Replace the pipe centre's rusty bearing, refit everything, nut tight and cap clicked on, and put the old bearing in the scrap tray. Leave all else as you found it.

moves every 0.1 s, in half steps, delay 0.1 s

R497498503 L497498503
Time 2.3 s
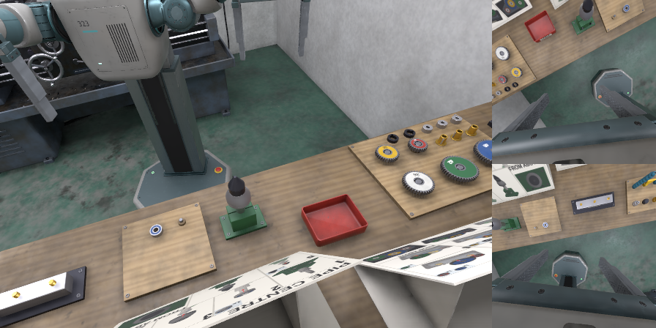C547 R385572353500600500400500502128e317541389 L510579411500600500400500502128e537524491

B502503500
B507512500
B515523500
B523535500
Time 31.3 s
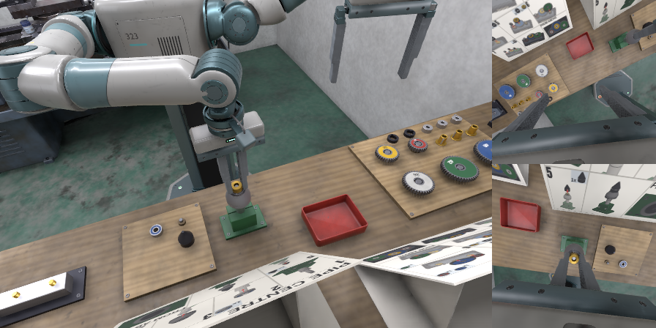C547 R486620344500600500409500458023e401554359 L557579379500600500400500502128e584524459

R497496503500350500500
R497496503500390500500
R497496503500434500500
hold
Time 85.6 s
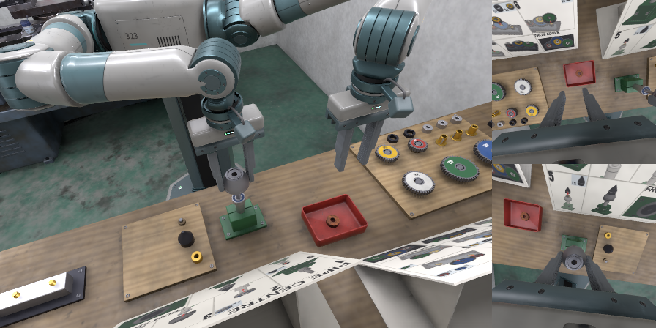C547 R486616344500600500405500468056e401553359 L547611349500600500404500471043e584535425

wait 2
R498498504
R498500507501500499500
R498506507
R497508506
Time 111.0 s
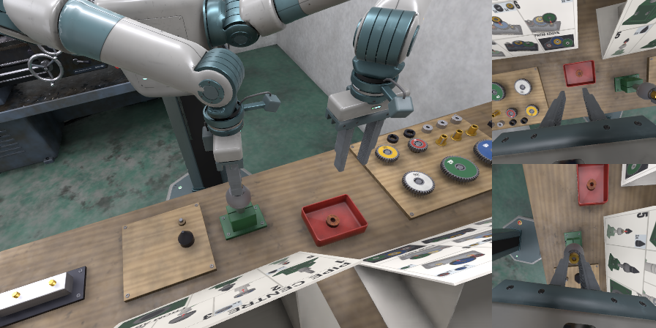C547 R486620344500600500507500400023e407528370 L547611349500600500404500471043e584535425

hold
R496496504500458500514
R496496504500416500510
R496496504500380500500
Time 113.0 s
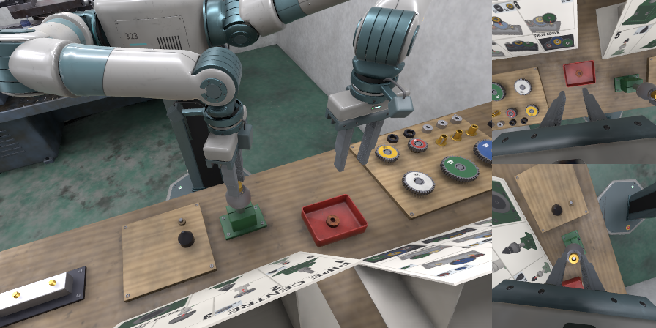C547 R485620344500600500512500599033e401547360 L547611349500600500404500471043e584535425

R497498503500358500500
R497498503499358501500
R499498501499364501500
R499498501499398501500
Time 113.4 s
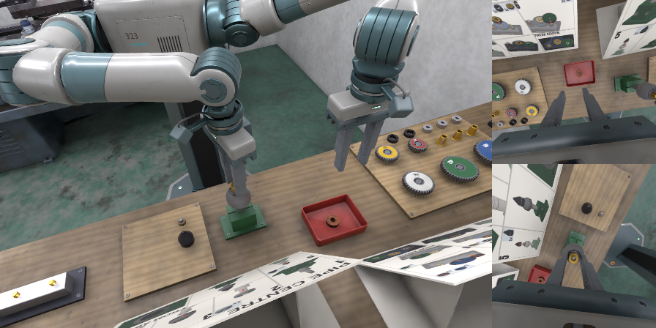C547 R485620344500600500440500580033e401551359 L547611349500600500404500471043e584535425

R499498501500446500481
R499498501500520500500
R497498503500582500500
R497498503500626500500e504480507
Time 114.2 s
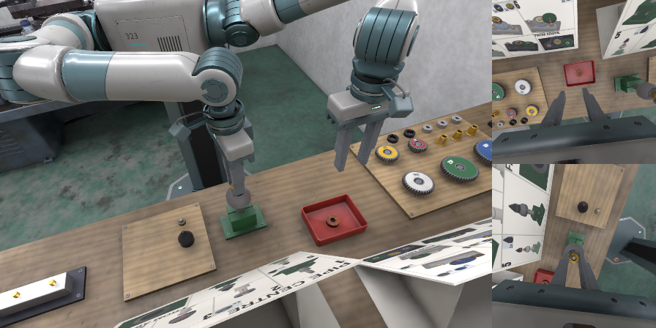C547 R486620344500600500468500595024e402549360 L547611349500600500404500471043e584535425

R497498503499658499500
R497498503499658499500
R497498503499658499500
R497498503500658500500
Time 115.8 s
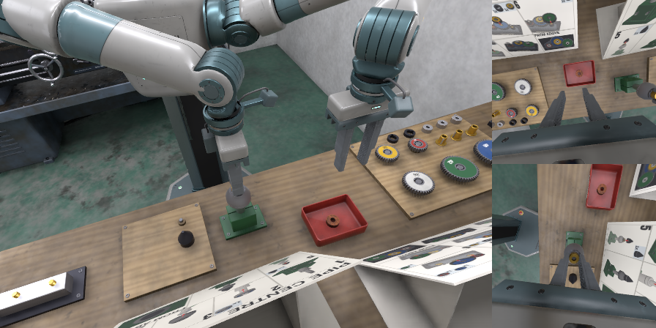C547 R486620344500600500525500403024e407529369 L547611349500600500404500471043e584534425

hold
hold
hold
R497498503500458500515
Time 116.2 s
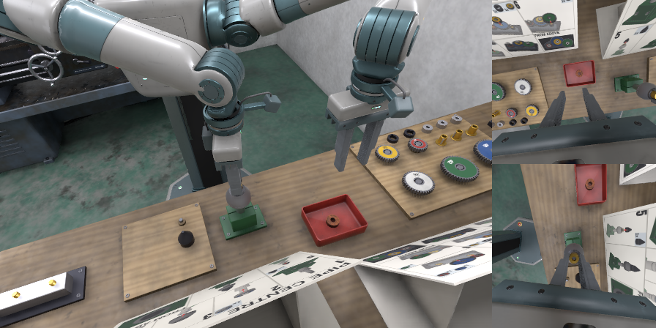C547 R486620344500600500505500400024e407528369 L547611349500600500404500471043e584534425

R497498503500414500510
R497498503500378500500
R499498501500364500500
R499498501500358500500
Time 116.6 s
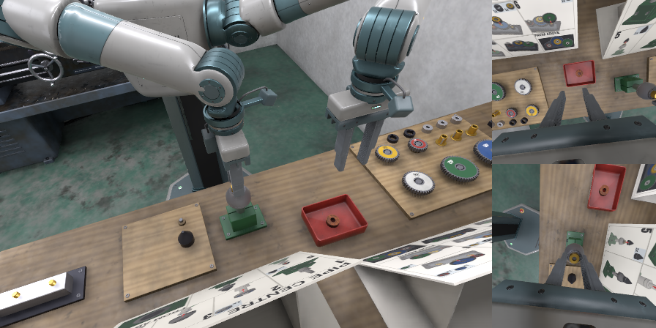C547 R486620344500600500528500404033e406531368 L547611349500600500404500471043e584534425

R499498501500358500500
R499498501499356499500
R497498503499356499500
R497498503499356499500
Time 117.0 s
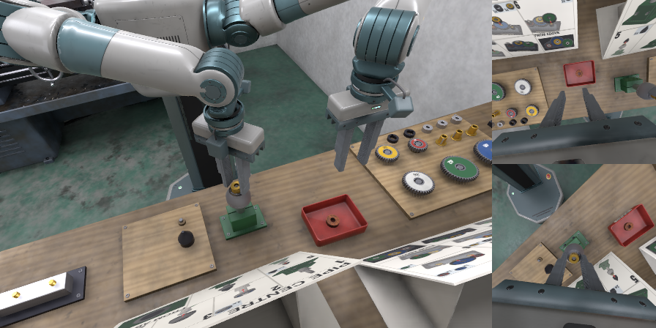C547 R486620344500600500590500457034e404536364 L547611349500600500404500471043e584535425

R497500503500356500500
R497500503499356501500
R497500503499356501500
R497498503499356501500
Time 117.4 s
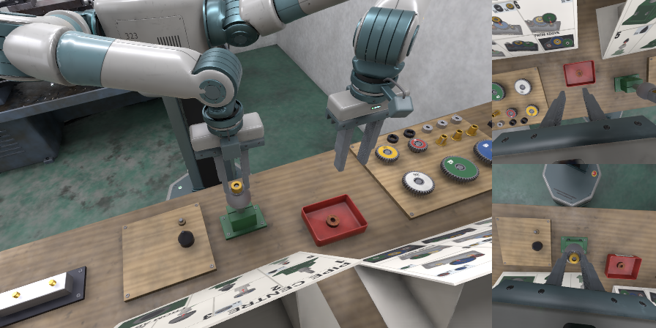C547 R485620344500600500598500522034e402542362 L547611349500600500404500471043e584535425

R497496503500356500500
R497496503500356500500
R499496501500356500500
R497498503500356500500
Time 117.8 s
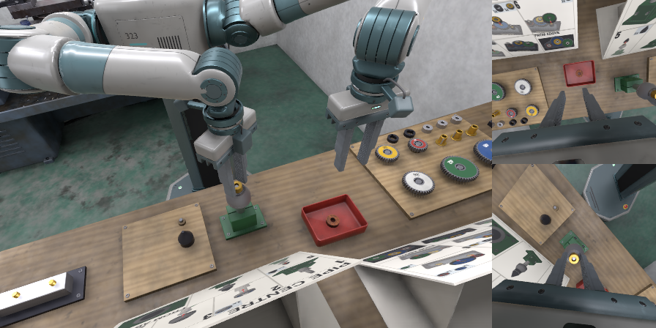C547 R485620344500600499548500588034e401546360 L547611349500600500404500471043e584535425

R499498501500356500500
R498498504500356500500
R498498504499356501500e509520498
R498498504499356501500
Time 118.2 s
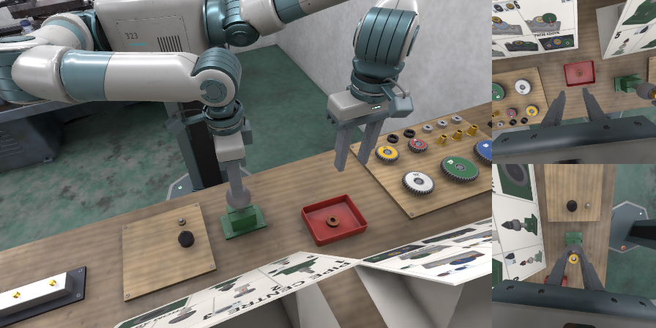C547 R485620344500600500474500596034e401550359 L547611349500600500404500471043e584535425

R499498501499362501500
R497498503500398500500
R499498501500446500481
R499498501500520500500
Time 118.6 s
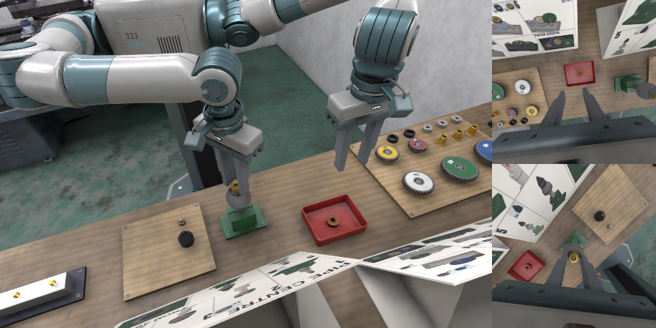C547 R486620344500600499421500561034e401553359 L547611349500600500404500471043e584535425

R497498503500582500500
R497498503500628500500
R497498503500648500500
R497498503500656500500e508476509
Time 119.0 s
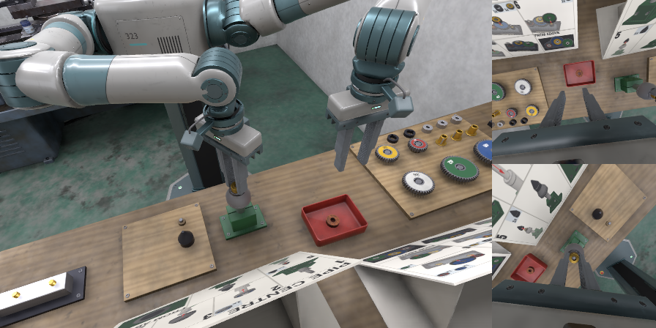C547 R486620344500600499432501573024e401552359 L547611349500600500404500471043e584535425

R497498503500658500500
R497498503501658499500
R497498503501658499500
R496498504501658499500
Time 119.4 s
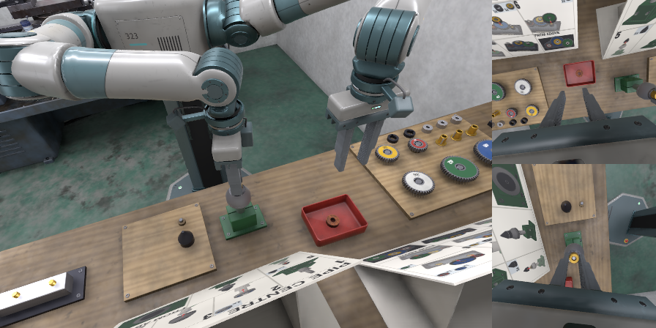C547 R486620344500600499497501600024e402548360 L547611349500600500404500471043e584535425

R496498504500658500500
R496498504500658500500
R496498504500658500500
R496498504500658500500
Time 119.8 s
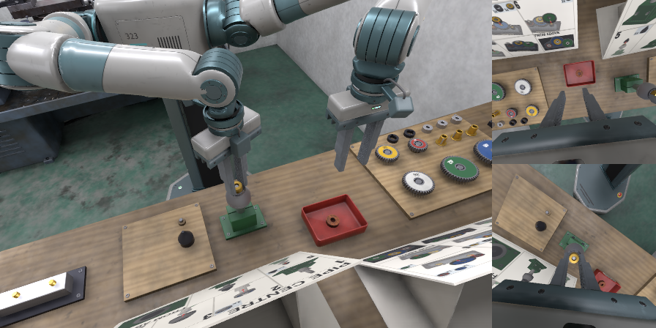C547 R486620344500600500579500561024e402544361 L547611349500600500404500471043e584535425

R496498504500660500500e515466516
R496498504500660500500
R496498504500660500500
R497498506500658500500
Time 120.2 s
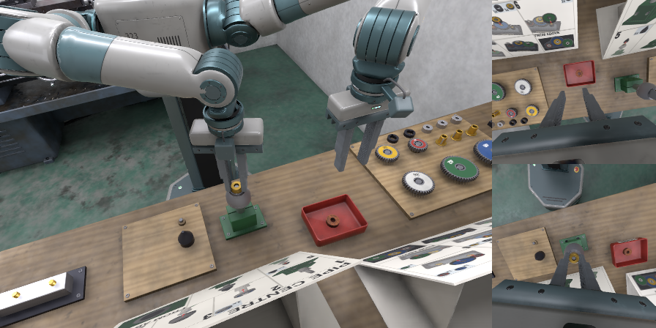C547 R486620344500600500598500482024e403538363 L547611349500600500404500471043e584534425

R497498506500658500500
R497498506500658500500
R497498506500650500500
R497498503500612500500
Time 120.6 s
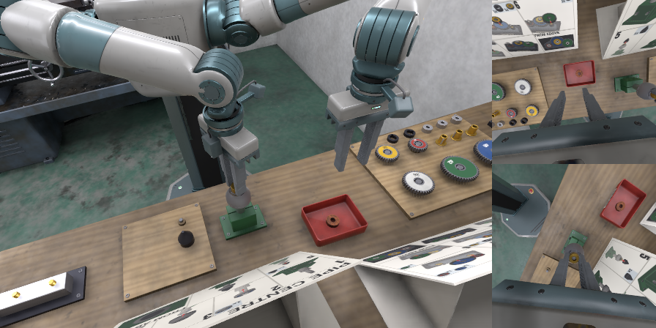C547 R485620344500600500561500421024e405532366 L547611349500600500404500471043e584534425

hold
R497498503500530500500
hold
hold
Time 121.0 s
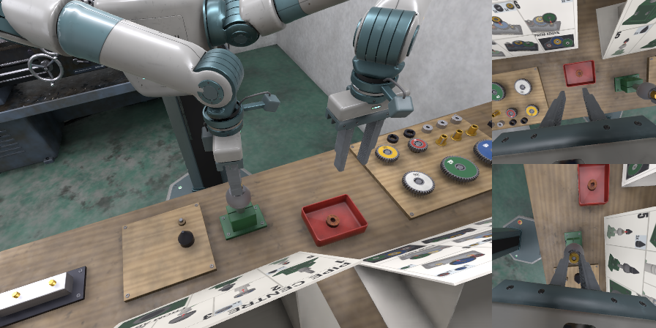C547 R485620344500600500508500400024e407529369 L547611349500600500404500471043e584534425

hold
hold
R497498503500454500515
R498498504500408500510
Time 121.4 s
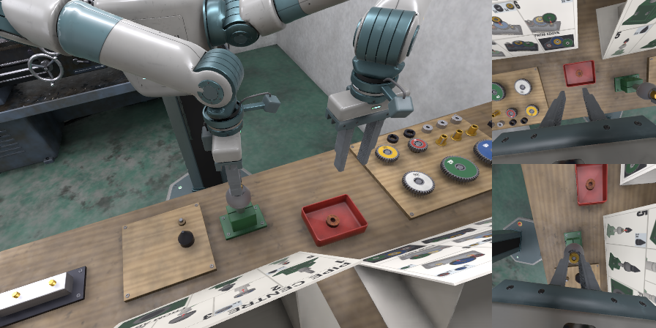C547 R485620344500600500506500400024e407529369 L547611349500600500404500471043e584534425

R497498503500368500500
R499498501500352500500
R499498501499348499500
R499498501499346499500
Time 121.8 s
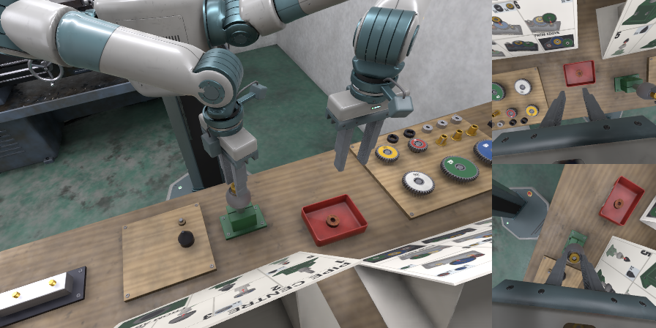C547 R485620344500600500565500424034e405533366 L547611349500600500404500471043e584534425

R497498503497344500500
R497498503499344501500
R497500503499344501500
R500500503500344500500
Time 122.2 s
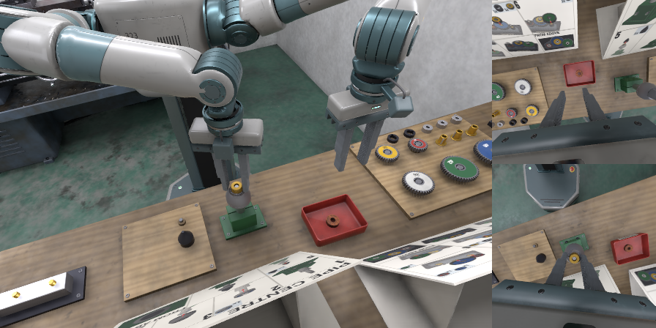C547 R485620344500600500600500496034e403539363 L547611349500600500404500471043e584534425

R499500501500344500500
R497498503500344500500
R497498503500344500500
R497498503500344500500
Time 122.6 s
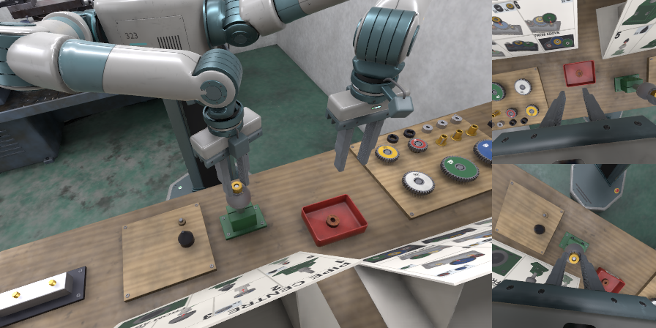C547 R485620344500600500578500563034e402544361 L547611349500600500404500471043e584534425

R497498503500344500500
R497498503499344501500
R497498503499346501500
R497498503499346501500
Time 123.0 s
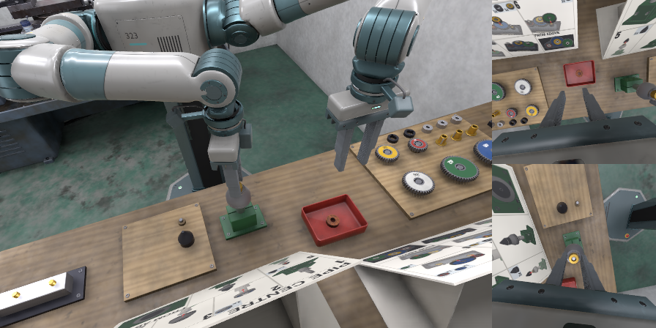C547 R485620344500600500496500600034e401549360 L547611349500600500404500471043e584534425

R497498503500344500500
R497498503500352500500
R497498503500390500500
R499498501500442500467
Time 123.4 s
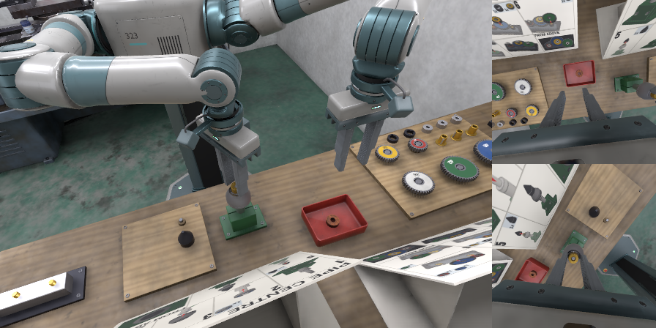C547 R485620344500600499426500567034e401553359 L547611349500600500404500471043e584534425

R500498503500514500500e510492505
R497498506501574501500
R497498506500618500500
R497498506500638500500
